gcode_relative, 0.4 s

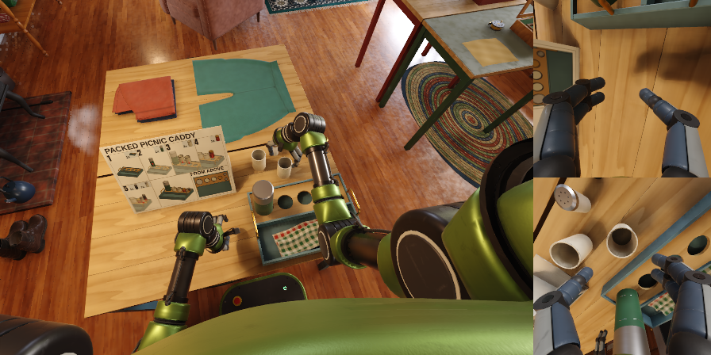R 571 -196 938, -1 0 -100, -65 -76 1, 81, tips 0 -50 145, 12 48 147, -12 48 147. L 369 75 858, 45 -22 -87, -89 -4 -45, 48, tips 0 33 146, 12 -31 147, -12 -32 147. Base. Camera 95 -15 1744, 45 -11 -89, -23 -97 0

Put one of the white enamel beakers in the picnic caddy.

T1 G91 G1 X6.5 Y-6.0 Z-20.2 A0.1 B-0.4 C-0.4 S81.6
T2 G91 G1 X0.1 Y-0.3 Z0.0
